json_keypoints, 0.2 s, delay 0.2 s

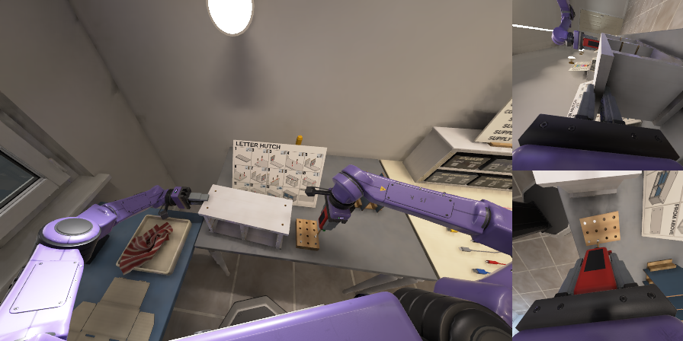R 351 -304 198, 0 0 -100, 95 -30 0, 46. L 531 119 164, -24 -97 0, 0 0 -100, 16. Base. Head -10 48. Camera 127 -14 755, 66 -12 -74, -17 -98 0
{"right": {"points": [350.9, -304.3, 317.8, 319.4, -294.4, 197.8, 382.4, -314.5, 197.8]}, "left": {"points": [559.6, 235.2, 163.5, 530.8, 118.7, 146.2, 530.9, 118.8, 181.8]}, "base": [0.0, 0.0, 0.000], "head": [-0.176, 0.839]}

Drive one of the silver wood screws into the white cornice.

{"right": {"points": [351.1, -304.0, 315.8, 324.4, -295.7, 195.8, 377.7, -312.7, 195.9]}, "left": {"points": [559.3, 235.7, 161.8, 530.4, 119.1, 152.1, 530.5, 119.2, 172.1]}}
